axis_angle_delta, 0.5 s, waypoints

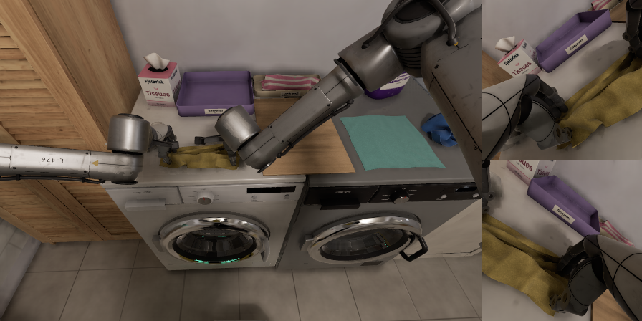R 620 25 17, 1 0 -100, 100 0 1, 45, tips 14 20 134, 25 81 135, 6 81 135, -11 82 132. L 616 219 17, 6 -1 -100, -100 -1 -6, 27, tips 15 -31 134, 25 -74 136, 6 -74 136, -11 -74 131. Base. Head 0 49. Camera 133 1 548, 66 0 -75, 0 -100 0

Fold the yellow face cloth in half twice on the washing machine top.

right position: 0.8 0.2 -0.3; rotation: 0.02 -0.99 0.12 0.2; gripper: 6.1; thumb: -0.2 -0.8 0.0; index: 0.0 0.6 0.0; middle: 0.0 0.9 0.0; ring: 0.0 0.5 0.0
left position: 0.8 -0.1 -0.3; rotation: -0.09 1.00 -0.05 0.3; gripper: 4.4; thumb: -0.2 1.3 0.0; index: 0.1 -0.4 0.0; middle: 0.0 -0.3 0.0; ring: 0.0 -0.5 0.0
base: 0.0 0.0 0.0
